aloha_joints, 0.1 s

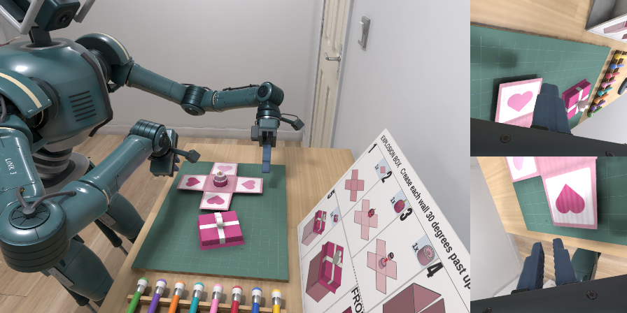R joints 68 49 -79 131 -96 53 -104, 326 -19 76, 0 68 -74, 1 -74 -68, 13. L joints 61 11 -44 64 79 -83 37, 574 -16 74, -1 -67 -74, 0 -74 67, 0. Torso joints 354. Base. Camera 589 -783 541, -11 86 -49, 99 12 -2
[1.065, 0.185, -0.764, 1.110, 1.382, -1.444, 0.643, 0.00, 1.181, 0.857, -1.375, 2.282, -1.679, 0.929, -1.807, 0.12, 0.354, 0.000, 0.000, 0.000]

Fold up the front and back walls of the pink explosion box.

[1.053, 0.161, -0.769, 1.026, 1.373, -1.410, 0.571, 0.00, 1.121, 0.860, -1.412, 2.290, -1.765, 0.891, -1.803, 0.00, 0.354, 0.000, 0.000, 0.000]
